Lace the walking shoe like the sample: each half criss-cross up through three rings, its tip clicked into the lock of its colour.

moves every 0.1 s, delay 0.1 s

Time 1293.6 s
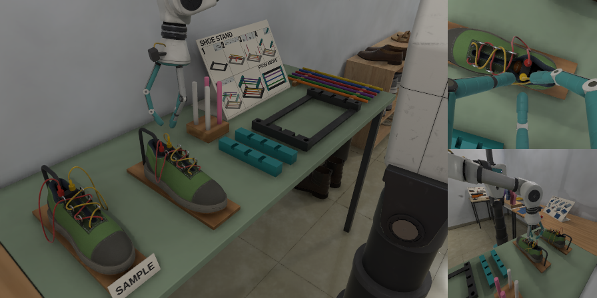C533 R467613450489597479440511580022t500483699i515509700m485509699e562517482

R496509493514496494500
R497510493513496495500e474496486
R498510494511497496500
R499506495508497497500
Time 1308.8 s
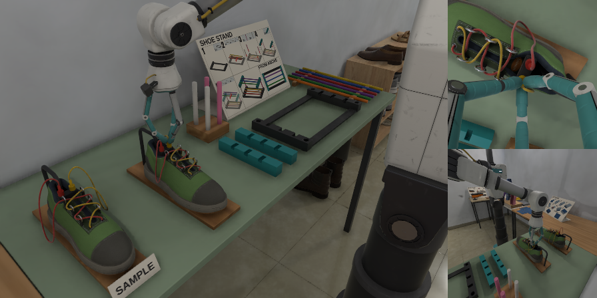C533 R466626450499600501433499574001t500494699i506504700m493503700e549519475

R500496498
hold
R499496499
hold
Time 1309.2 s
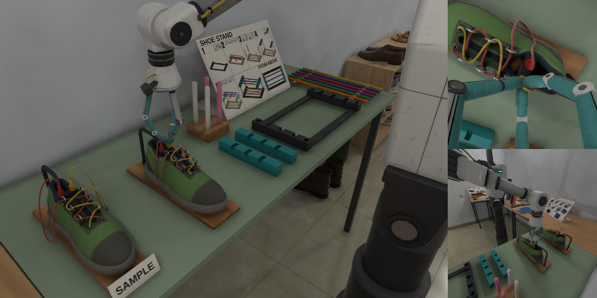C533 R466625449500600501433499574001t500494699i506504700m493503700e549519475

hold
R500497498
hold
hold
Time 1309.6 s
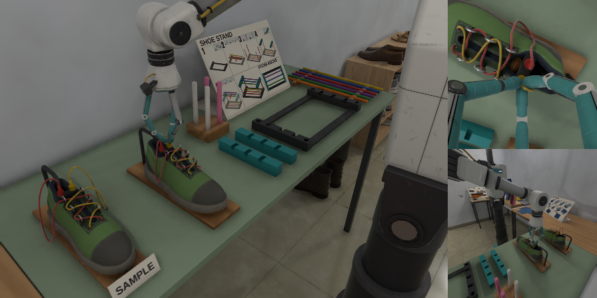C533 R466625450500600501433499574001t500493699i506504700m493503700e549519475

hold
hold
Rt500490500i510506500m490506500
Rt500492499i509505499m492505499
Rt500492499i508505499m492505499
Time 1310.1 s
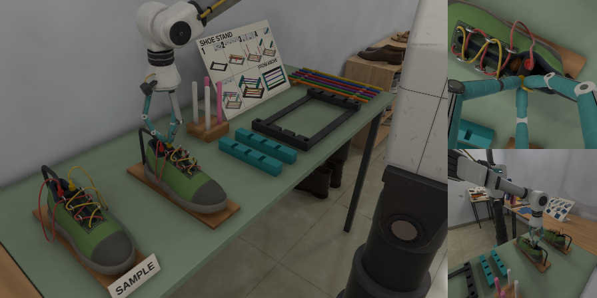C533 R466625450499600501433499574009t500489698i509506699m490505699e549519475

Rt500497500i503501500m497502500
Rt500499502i500499501m500500501
Ri499499501m502499501
Rt500501501
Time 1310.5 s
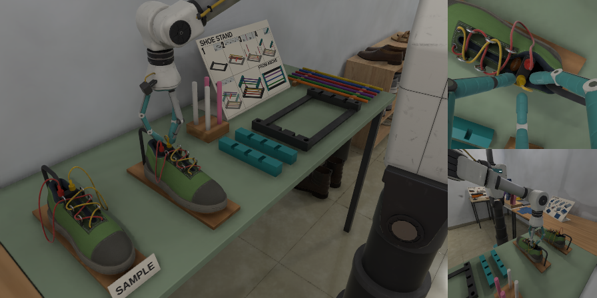C533 R466625449499600501433499574021t500484699i515509700m485508700e549518475

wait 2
R500496499
R500492499
R500487499
R501484499
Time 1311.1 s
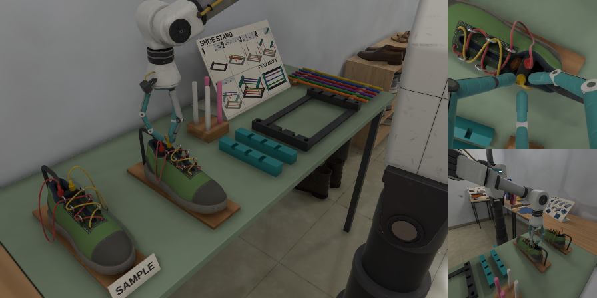C533 R466624450499600501433499574018t500485700i514508700m487507700e549518475

R501482499
R501481499
R501481499
R501481499
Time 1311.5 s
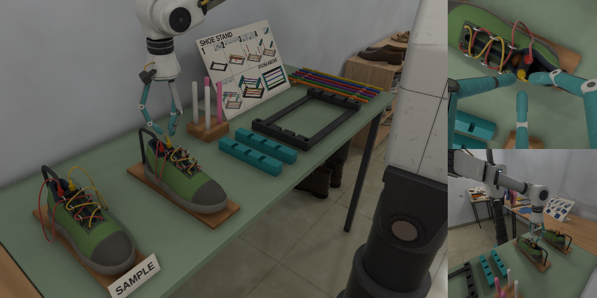C533 R466618450499600501433499574018t500485700i514508700m487507700e550515475

R502484499
R502488499
R502493499
hold
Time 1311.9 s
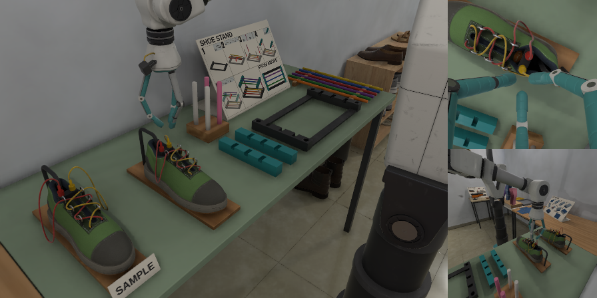C533 R467613450499600501433499574018t500485700i514508700m487507700e551513476

hold
hold
R505495500t500495500i504502500m495503500e504495502
R511491502500499500500t500489500i509505500m491506500
R520484504t500484500i513508500m487508500
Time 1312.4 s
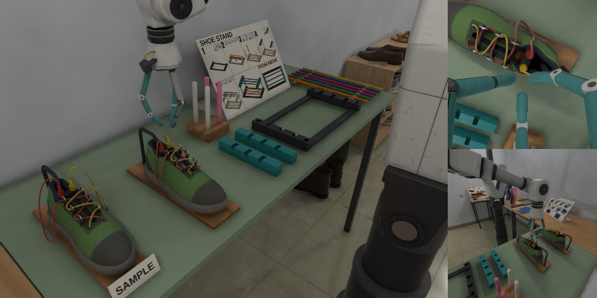C533 R467612450499600501433499574024t500482700i516509700m484509700e552512476

R527480505500498500500t500483500i515509500m485509500
R531477506500498499500t500483500i515509500m485509500
R533477506500497499500t500486500i513507500m487508500
R534480506
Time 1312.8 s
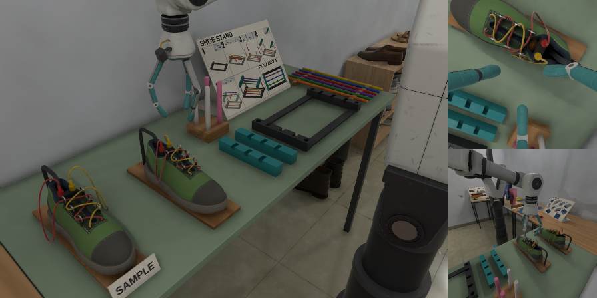C533 R476606452499600501431499572067t500459700i534520700m466520700e559508480

R535483506500497499500
R536486506e535491511
R537488506500497499500
R538489506500497499500
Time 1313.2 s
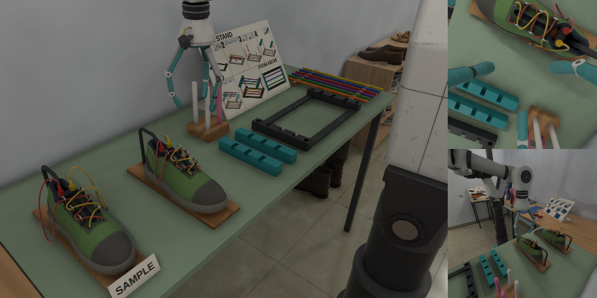C533 R486601455500600501429499570079t500454700i540523700m460523700e571505484

R537489506500497500500
R537489506500497500500
R536490505
R531491504500498499500
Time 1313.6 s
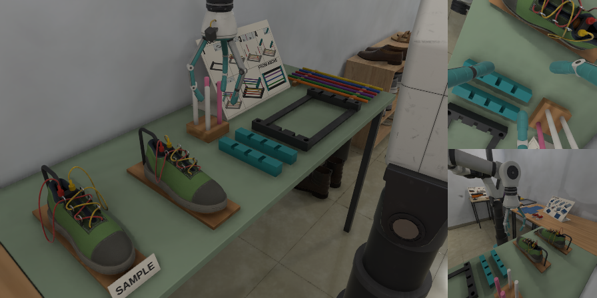C533 R499598457499600501427499568079t500454700i540523700m460523700e584503487

R524493503
R515495502500499499500
hold
hold
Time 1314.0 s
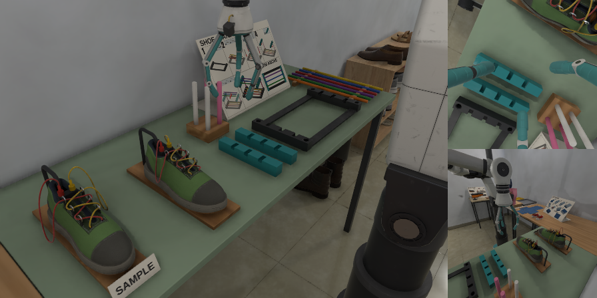C533 R508596459500600500425500567079t500454700i540523700m460523700e593503488

hold
hold
hold
hold
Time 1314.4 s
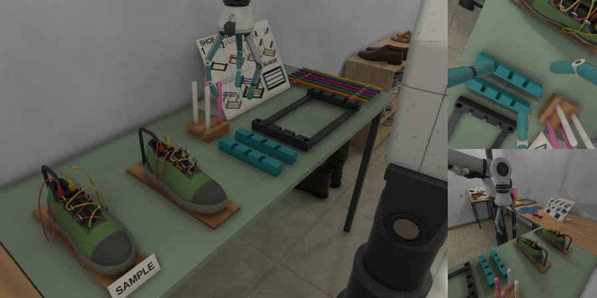C533 R509595459500600500425500566079t500454700i540523700m460523700e593503488

hold
hold
hold
hold
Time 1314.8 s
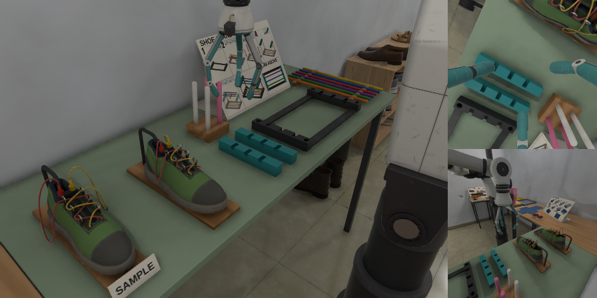C533 R509595459500600500425500566079t500454700i540523700m460523700e593503488

done
